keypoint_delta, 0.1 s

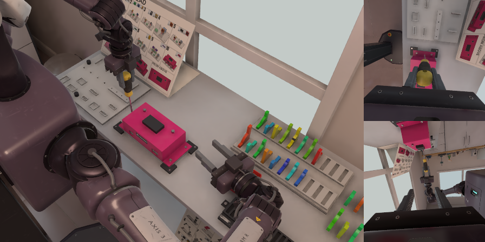R 69 801 553, -62 6 78, -78 -4 -62, 50. L -184 831 851, 0 100 0, 67 0 74, 31. Base. Camera 1038, 0 77 63, 100 0 0

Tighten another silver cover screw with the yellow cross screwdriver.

R500500500 L509500508470500481528500518 B500500500
